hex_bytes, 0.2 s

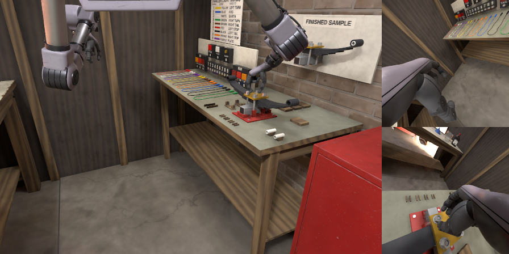R 307 350 1192, 1 100 0, -92 1 38, 26, tips 15 27 124, 22 68 125, 5 67 125, -11 40 66, -27 38 60. L -450 210 1208, 0 100 0, 0 0 -100, 38, tips 15 -10 115, 24 -82 117, 5 -43 74, -11 -40 66, -27 -38 59. Base. Camera 1353, 0 41 91, 100 1 0

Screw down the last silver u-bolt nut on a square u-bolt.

80E7EF8DB7E87F081CBE27FF80F8008008008008007E88028008008008008008008008008008008008009BA800800800800800800800800800800800800800800800800800800
